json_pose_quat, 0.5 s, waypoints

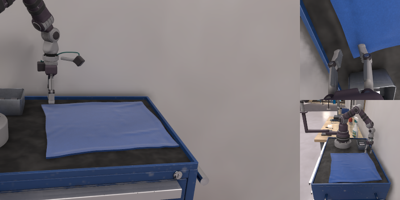R 182 219 32, 0 0 -100, 7 -100 0, 33. Camera 191 -778 386, 28 90 -33, 96 -26 9
{"arm": {"position": [0.182, 0.219, 0.032], "rotation": [0.000, -0.999, -0.034, -0.002], "gripper": 0.033}}

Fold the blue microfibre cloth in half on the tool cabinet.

{"arm": {"position": [0.185, 0.206, 0.020], "rotation": [0.001, -1.000, -0.030, -0.002], "gripper": 0.000}}
